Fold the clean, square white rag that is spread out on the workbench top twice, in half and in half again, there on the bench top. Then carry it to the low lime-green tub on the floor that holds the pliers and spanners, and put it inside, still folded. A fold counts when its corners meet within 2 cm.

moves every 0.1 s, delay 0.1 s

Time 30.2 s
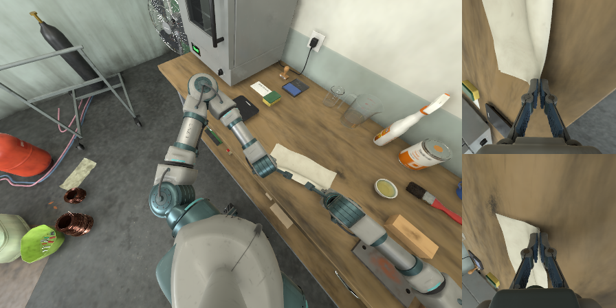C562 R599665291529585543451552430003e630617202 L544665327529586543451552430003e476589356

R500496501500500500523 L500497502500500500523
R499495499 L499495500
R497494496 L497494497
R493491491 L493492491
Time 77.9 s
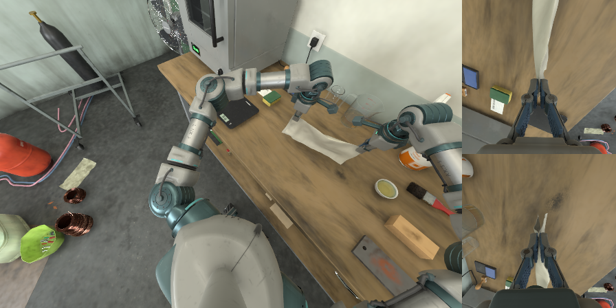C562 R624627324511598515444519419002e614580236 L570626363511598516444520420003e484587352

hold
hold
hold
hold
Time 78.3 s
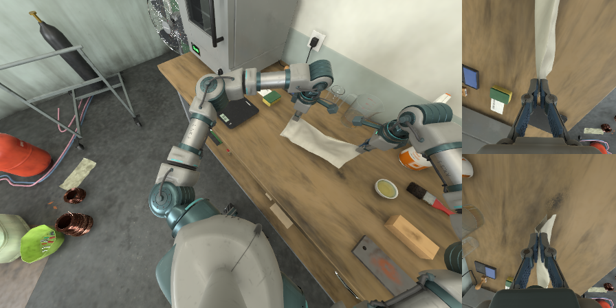C562 R624627324511598515444519419002e614580236 L570626363511598516444519420003e484587352

hold
hold
hold
R499499498501500499500 L498500498501500500500
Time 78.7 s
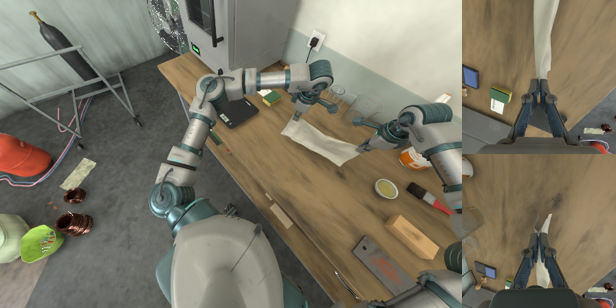C562 R624627324511598515444519419002e614580236 L570626363511598516444519420003e484587352

R495503492505500497500 L494505492505500497500
R490509485508499494500 L488511485509500494500
R486514476511499492500 L482516478511500492500e474502508
R483519471513500492500 L479520473512500491500
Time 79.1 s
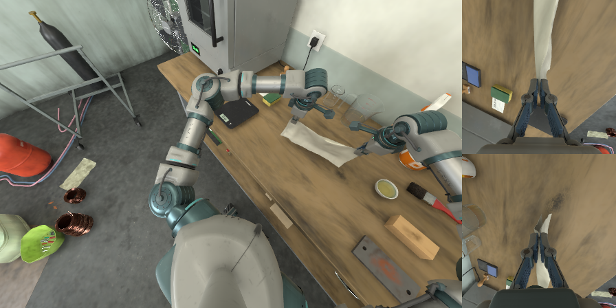C562 R622630321516596521446527420002e616580229 L567629360515596523445528421003e479587354

R481522469513500493500 L479523471512500492500
R481526470510500494500 L480526471510500494500
R482528472507500495500 L481530473507500495500
R482531474505500497500 L482532476505500497500
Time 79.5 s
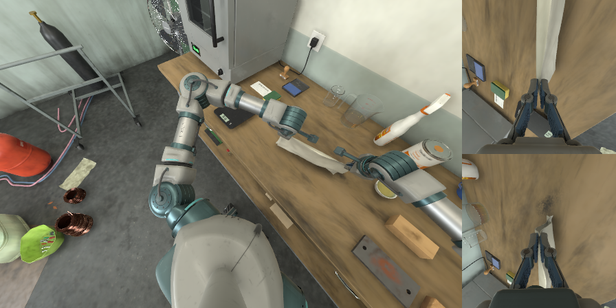C562 R615640309527588539450548427002e623582212 L559640348527588540450548428003e470589357

R483534476e506513490 L481534476
R485535477e505513494 L481533475500500500500
R484531476500500500500e504513495 L480529474
R482526475 L480524475
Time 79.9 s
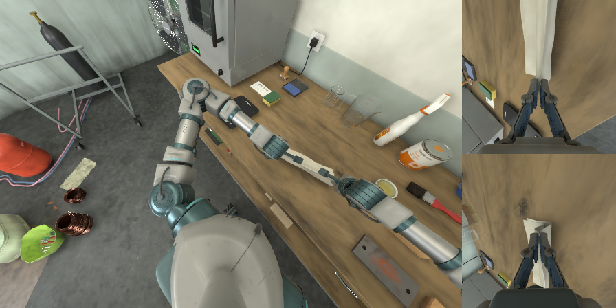C562 R608655298529585543452552430002e626588206 L551655337530585544451553431003e470595359

R484517478 L483517479
R488511482 L488511484
R494504490 L493505491
Le502498499
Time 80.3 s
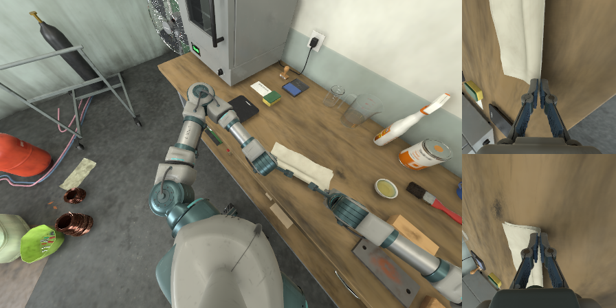C562 R601664289529585544452553430002e627592203 L545663328530585543451553431003e473600359

R499499500
hold
hold
R500496501500500499516 L499498501500500500515
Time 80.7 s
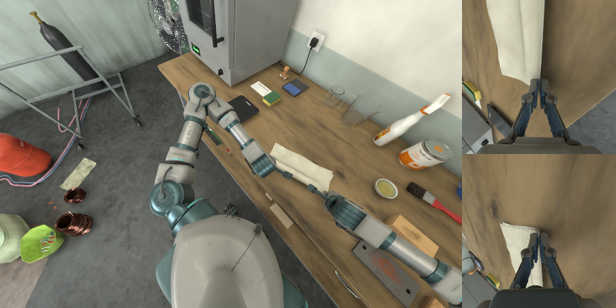C562 R601665289529585543452552430002e627593203 L544664327530585543451553430003e473599359

R499495502500500499523 L500497501500500500523
R498494500 L500495499
R496493496 L498493496
R493490490 L495490490
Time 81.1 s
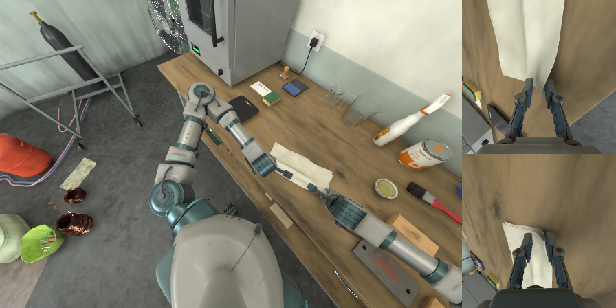C562 R601663289530585543452553430026e627592203 L544663328530585543451552430026e473599359

R490487486 L491488484
R488484483 L488485482
R487483482 L489484483500498500503
R491488490499498500504e497491494 L500485493497492500500
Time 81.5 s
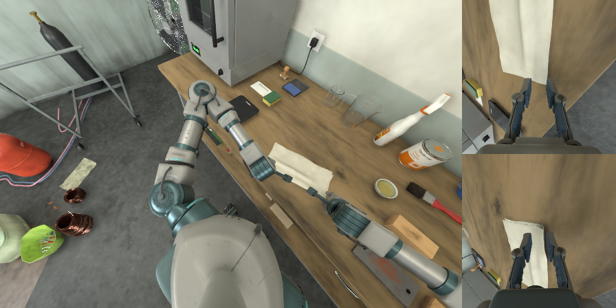C562 R597658283530585543452553430025e627590199 L541658322530585543451553431026e475596358

R494494498498496500503e498493500 L514486505494485500506
R495495504497494499500 L522487511492480500500
R495493507496491498504 L524487512492479500503
R491490511494484497500 L523488511492480499500
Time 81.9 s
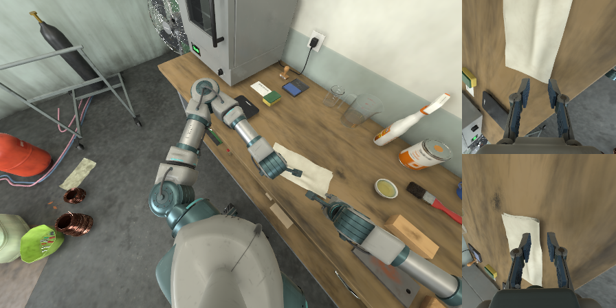C562 R594655281528586543456551426028e626587198 L545653323521588542467547418032e479593356

R487487516491477496508 L521489509493482499503
R486487518490475495500 L519491509494483499500e513497495
R486487517490475495504 L519492509494483499500
R485489516490475496500 L520493508493483499500
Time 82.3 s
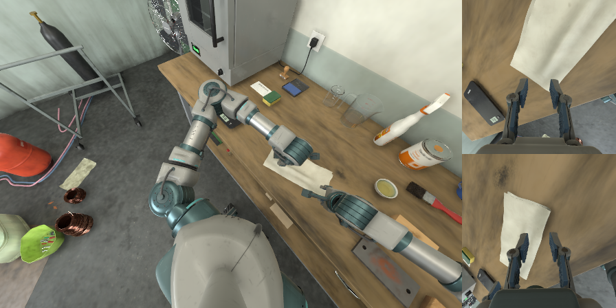C562 R589650288521589540485543411036e624582204 L555649327510593536492537407038e486593354

R485490516491474496500e492491523 L521494506493482499503
R485492516491474495500e492491523 L520495506493482499500
R486494514491475495504e492495525 L518496505493482499500
R485495514490475496500e493498526 L517497504493482498500
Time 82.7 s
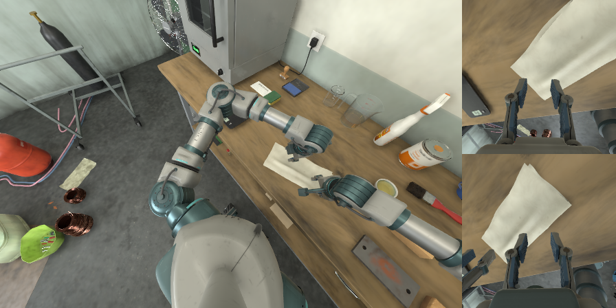C562 R583647295513594532524529407040e620577214 L565646330502596527519526405041e493593351

R484495514490475496500e492499528 L519497503493481498503
R485498514491476495500e491500528 L521498503493480499500
R487499514493478496500e490501526 L523499503492479499500
R488499511493482497500 L525500503491478499500
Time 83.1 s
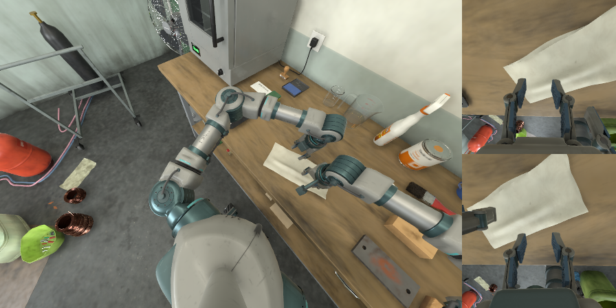C562 R577646302509597522558513420045e616576225 L574646332496599515546515413044e500595348

R489499509494485497503 L526500503491478499503
R491499508496487497500 L523499502493480499500
R492499507496489498500 L518498501494483498500
R494499505497492499500 L514498501495487498500
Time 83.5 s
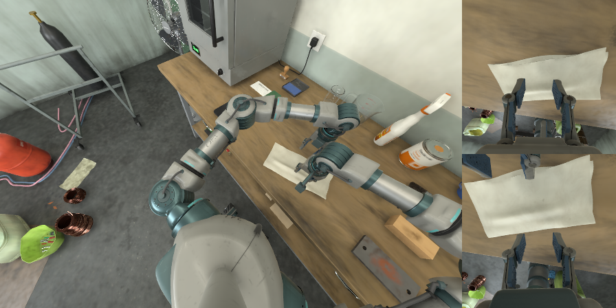C562 R573645306509598515577503436047e612576234 L585646333494600500573505431047e509598342

R495499503498494499500 L511499502497490499500
R497499501499497499500 L505499501499494499500
hold
L498498500
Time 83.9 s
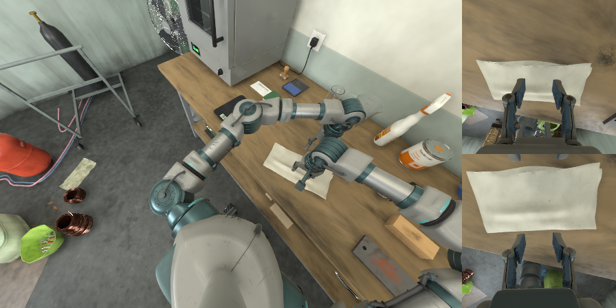C562 R571646308509599512582499443048e611576237 L590646334495600494583500444047e513599339

hold
hold
hold
R499509497500499500500 L497508499
R498519496 L494519499499500500500
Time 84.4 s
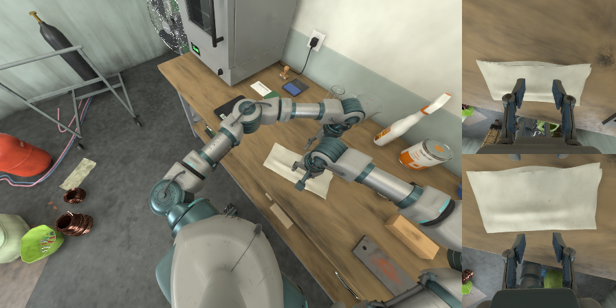C562 R571646308509599512582499443048e611576237 L590646334496600494583500444047e512599339

R498527497501499500500 L494526499
R498529497 L495526500500499500500
R497527497500499500500e502513507 L494525499
R497522498e500511508 L494520498500500500500
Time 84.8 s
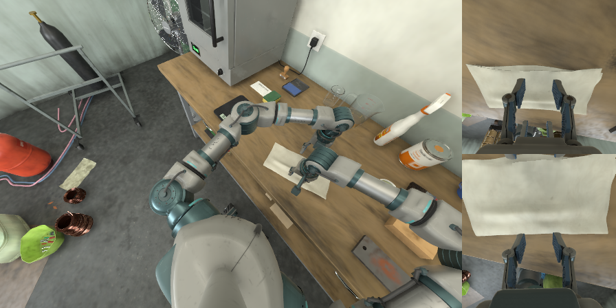C562 R571657306509599513583500445048e613582238 L588657334496600493583500444047e511605342

R497516499e501509505 L496517498
R498511499e501508504 L499513499
R499505500e501505502 L499507500
Re500501501
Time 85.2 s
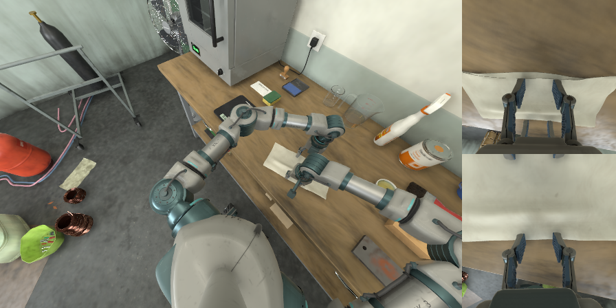C562 R570666306509599512584499445048e613585241 L587665334495600493583500444047e510609343

R499499499
hold
hold
hold
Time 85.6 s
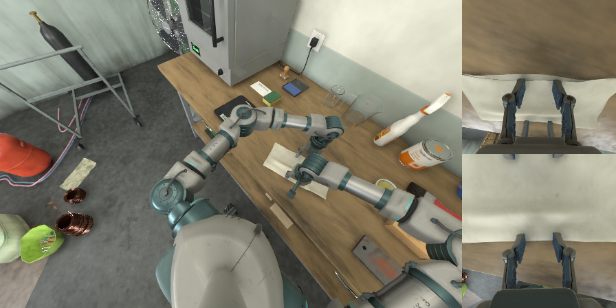C562 R570666306509599512584499445048e613585241 L587666334495600493583500444047e510610343

R499499500 L499499499
R499500500 L499501499
R499502500 L499503499
R500503500 L499503499
R499501499500500500491 L498502498500500500490
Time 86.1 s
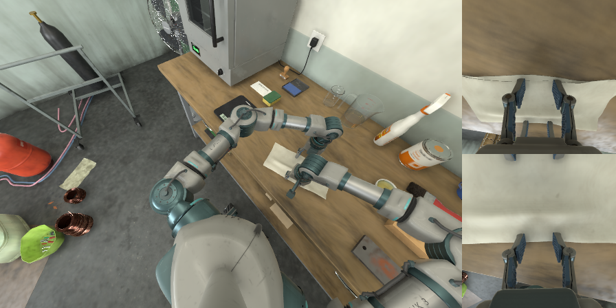C562 R570667307509599512584499445048e613585242 L587667334496600493583500444048e510610343

R499501498 L498503498
R499502498500500500490 L498503498500500500490
R499503498500500500490 L498504498500500501490
R499503499500500500490 L498503499500500501490
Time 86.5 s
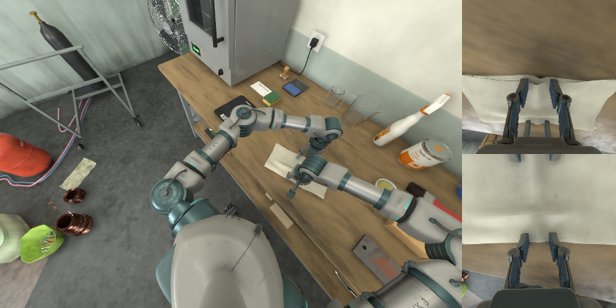C562 R571667307509599513584500445032e613586242 L587667334496600494583500444035e510610344

R500504500499500501490 L499504500499500501490
R500503501499500501490 L499503502499500501490
R500503501500500500490 L500503502500500500490
R500503500500500500492 L500503501500500500490
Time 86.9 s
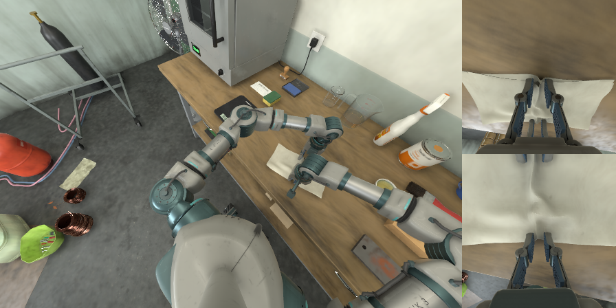C562 R571667307509599513584500445014e613586242 L587667334495600493583500444017e510610344

R499502499499500501494 L498503500500500500493
R498502498 L498503500500500500495
R498502497500500500500 L498502499
R498503498
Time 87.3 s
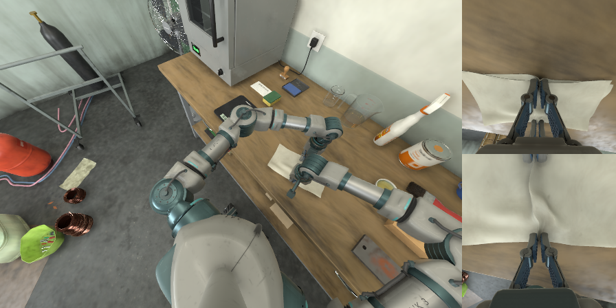C562 R571667307509599513584500445005e613586242 L587667334496600493583500444004e510610343

L499502500
R499503499 L499503501
hold
hold
R500496499 L500495500
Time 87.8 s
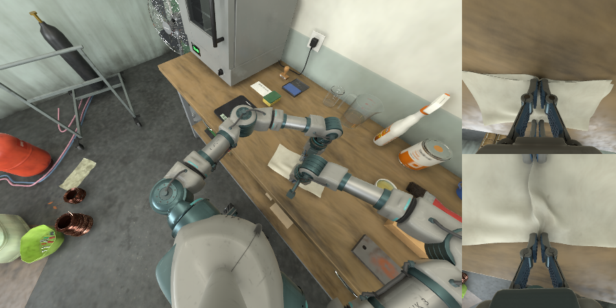C562 R571667307509599513584500445005e613586242 L587667334496600493583499444004e510610344

R500489498 L501487500
R500481498 L502479500
R501476497 L501475499
R501474497 L500476498
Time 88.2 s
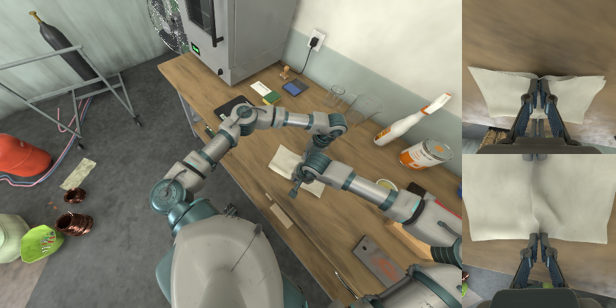C562 R571661306509599513584500445005e613584240 L588661333496600493583500444004e510608342

R502477497 L500479497
R501486499 L500487498
hold
L499498500
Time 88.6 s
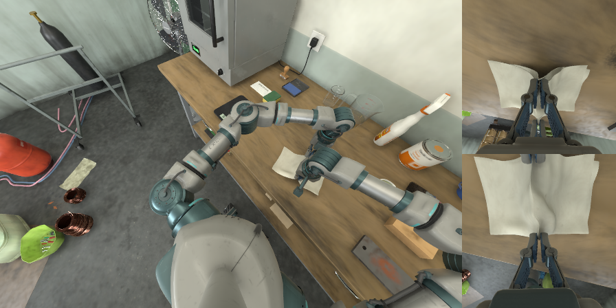C562 R572654306508599513584500445005e613580237 L588654332496600493583500444004e511604342

hold
hold
hold
R502489496 L503490497
R507479493 L507481494
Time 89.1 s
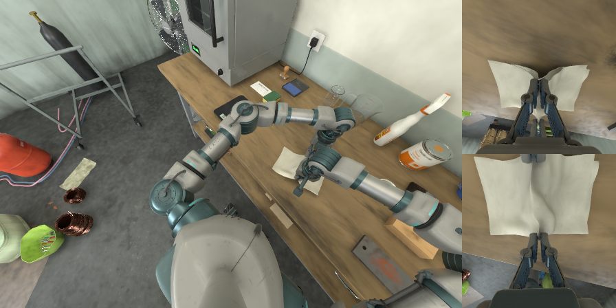C562 R572654305509599513584500445005e613580237 L588654332495600493583500444004e511604341

R510473491e503489484 L511473490501500500500
R513471489500500499500 L514469488
R516469488498500496500 L516467486498500497500
R517469488496500493500 L517469485496500493500
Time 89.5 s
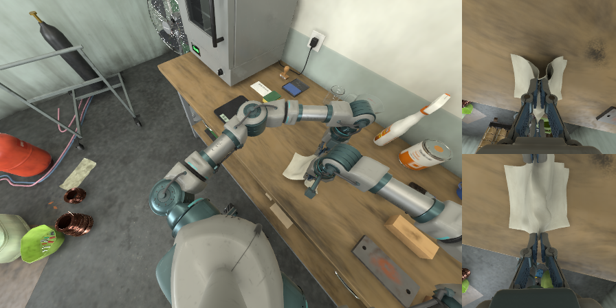C562 R578642302510599513584499445005e615576229 L594642328496600493583499444004e516598336

R517469487494500492500 L518470487495500491500
R517471486494500491500 L518471488495500491500
R517475487494500492500e494486492 L517475490495500492500
R514479489495500493500 L514481491496500493500
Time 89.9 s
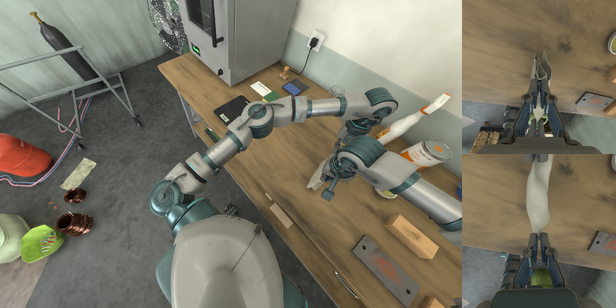C562 R586630296522597506583485446005e613569224 L603629323508599485582485445003e520593330

R507488494 L507489495
R501495498 L501496499
L499499501500500499500
hold
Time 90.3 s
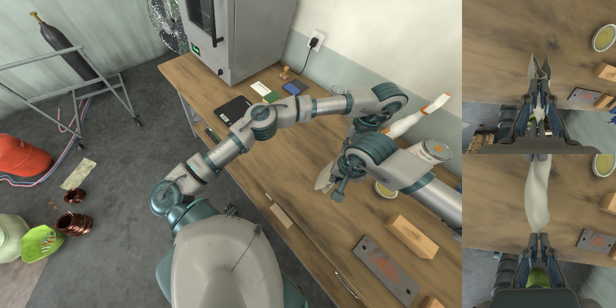C562 R589625294526597503582479447005e611566222 L606626321512598482581480445003e522592327

hold
hold
hold
hold
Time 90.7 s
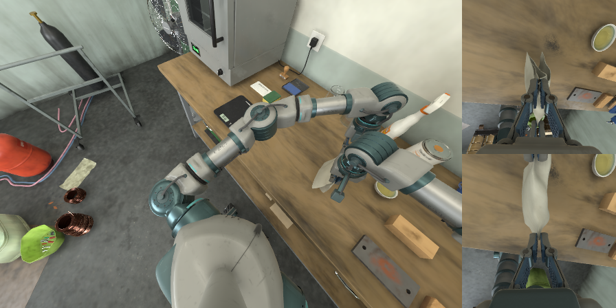C562 R589625294526597502582479447005e611566222 L606626321512598482581480445003e522592327

hold
hold
hold
hold
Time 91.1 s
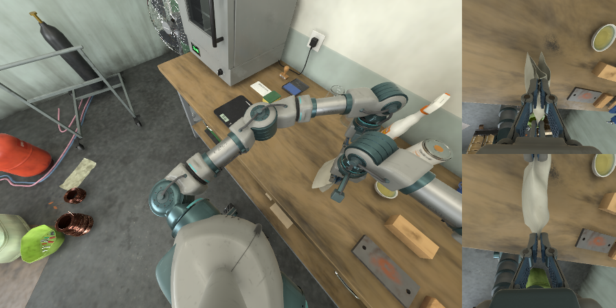C562 R589625294526597502582479447005e611566222 L606626321512598482581480445003e522592327

hold
hold
hold
hold
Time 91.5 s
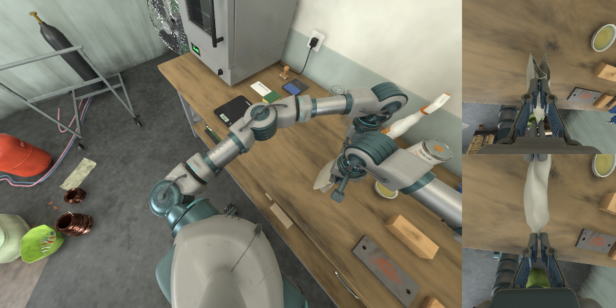C562 R589625294526597502582479447005e611566222 L606626321512598482581480445003e522592327

hold
hold
hold
hold
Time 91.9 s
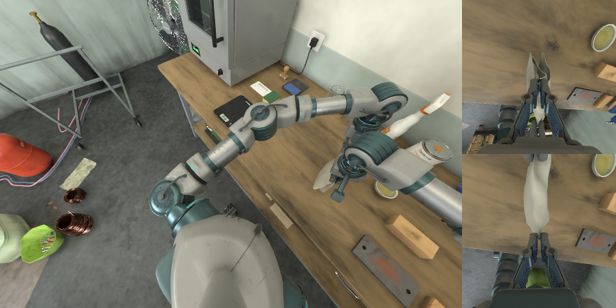C562 R589625294526597502582479447005e611566222 L606626321512598482581480445003e522592327

hold
hold
hold
hold
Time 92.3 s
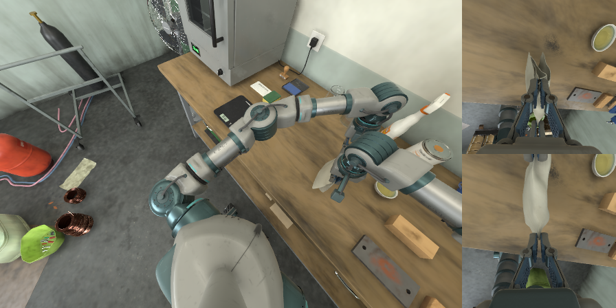C562 R589625294526597502582479447005e611566222 L606626321512598482581480445003e522592327

hold
hold
hold
hold
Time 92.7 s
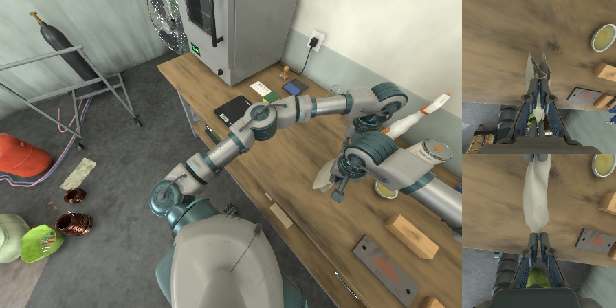C562 R589625294526597502582479447005e611566222 L606626321512598482581480445003e522592327

hold
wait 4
R497500501499501499500 L497500501500500499500
R490506506496501495500 L491506505497500495500
R483512511494500490500 L483513510494499490500
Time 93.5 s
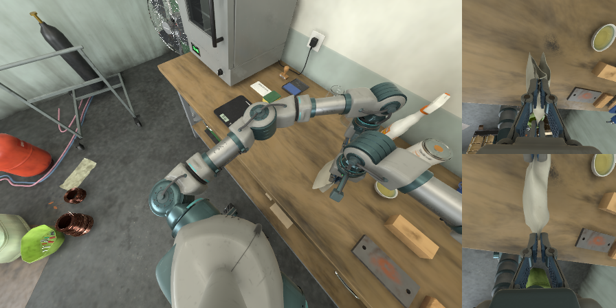C562 R589626294527596501581478446005e611566223 L606626321514597481580478445003e521592328

R477516516492500487500 L476517515491499487500
R474517517491500486500 L473518517490500486500
R472518517492500488500 L471518517492500487500
R471518517494500491500 L470519516493500490500
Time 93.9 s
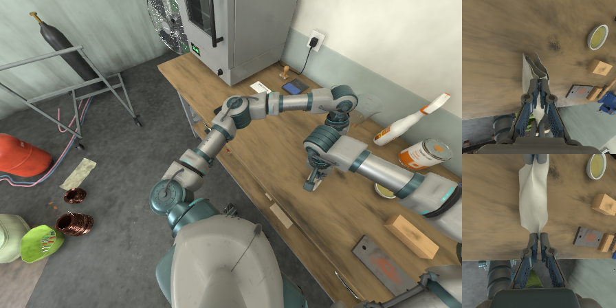C562 R580633301545589490575456451005e601564240 L597634327532590470575457449003e504602346

R472518516496500493500e468509539 L470519516495500493500
R472519517497500494500e468511536 L471520517496500495500
R472519517498500495500e470515533 L472520517496501496500
R473520516498500497500e473517529 L473521516497501497500
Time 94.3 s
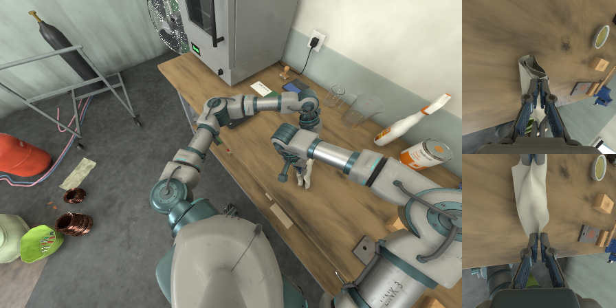C562 R568641308554583483570445454005e587567257 L585643334541584464570446453003e486612356

R475521516500499500500 L475521516500500500500
R476522516503499503500 L476521516502500503500
R475525515504500505500 L476522515503500505500
R474526515504500506500 L476523514503500506500
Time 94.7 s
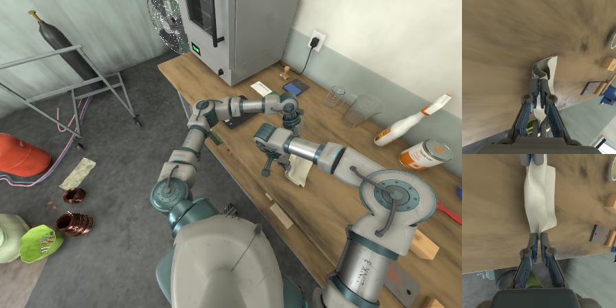C562 R557651316553583484570446454005e578574267 L574653342540584464570446453003e474619359

R474524515504500505500 L476521513503500505500
R474521514504499505500 L476518512503500504500
R477516512503499504500 L479514510503500504500
R483511510503500503500 L483509508502500503500
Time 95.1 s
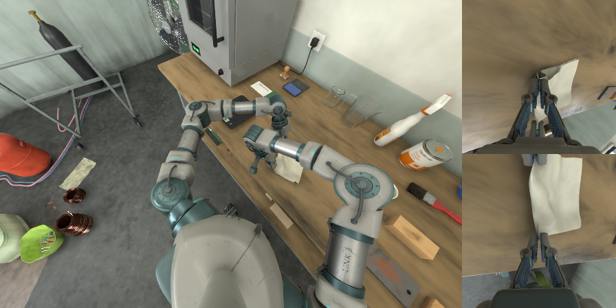C562 R546662322547587487574453452005e572583273 L563662348535588468573453451003e466621360

R491505505 L491504505
R497501500
hold
hold
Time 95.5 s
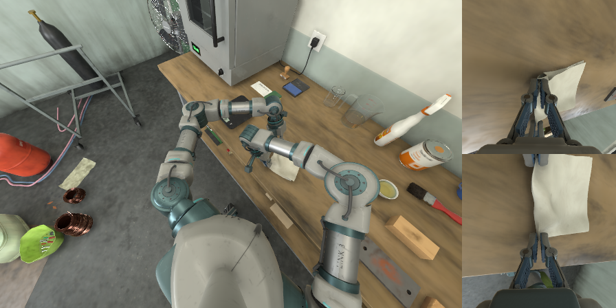C562 R543664325546588489574455450005e569586276 L560665350533589469574455450004e463622360

hold
hold
hold
R501498498 L501498499
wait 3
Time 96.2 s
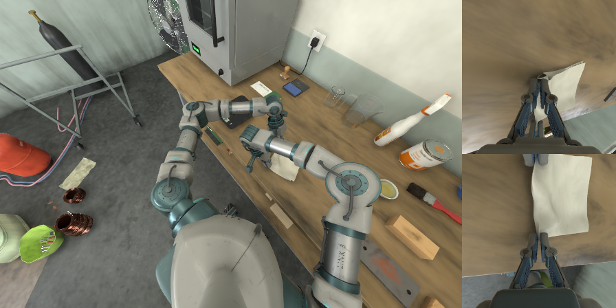C562 R543664325546588489575455450005e569586275 L560664350533589469574455450003e464622360

R500499498500500500514 L500498498501500500515
R501497497 L500497498501500501500
R502495496500499501523 L500495498501501501524
R500494497 L500494498
R498493499 L498493499
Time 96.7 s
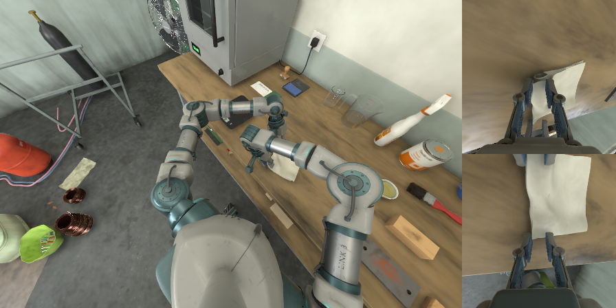C562 R544663324545589489575456451029e570585275 L560664350532590470574456449028e464621360

R495490502 L494490501
R494486503501500501500 L491487503501500501500
R496481502505500506500 L494481502504500507500
R500478500508500512503 L498476501508500512505
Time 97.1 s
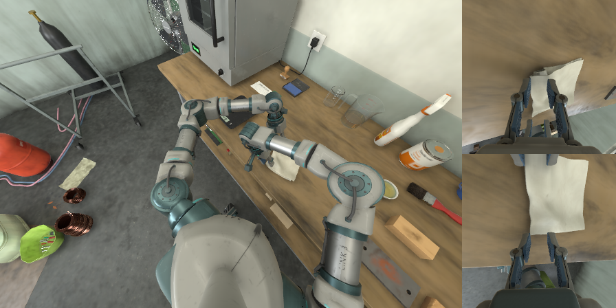C562 R542659325544589490576457451029e569584275 L558660351531590470574457449029e462619360

R505483499506501512500 L497475504509501510500
R507490500502501510506e516500493 L491476508508502506504
R508492502499501511500e516504494 L484476511508503504500
R509489504499502514506 L479477512508503504503
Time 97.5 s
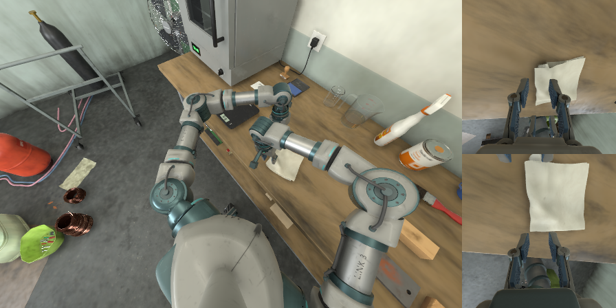C562 R543653326529596497581473448036e578580270 L555650354519596481578473444036e466611360

R512488506499502515500 L475479512508502504500
R515488507500501513508 L471480511507502504500
R518487509503500511500 L464482509506502505500
R519487510504500508500 L458484507505501506500e473490499
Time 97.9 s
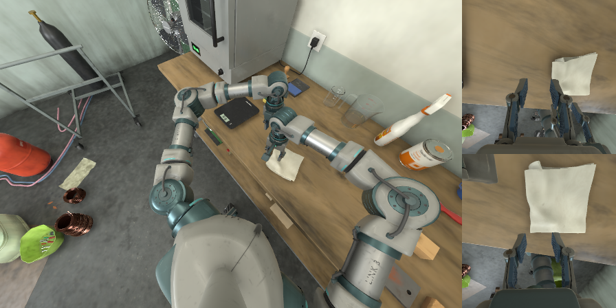C562 R548648329509599495584490446049e588583265 L544641360513599492577484438039e460605360

R513491506503500504500 L456487506503500506500e470493499
R505495502501500502500 L456490505503500506500e471498497
R501498500 L460493504502500505500e473498496
R501498500501500500505 L466493503502500504500e475500496
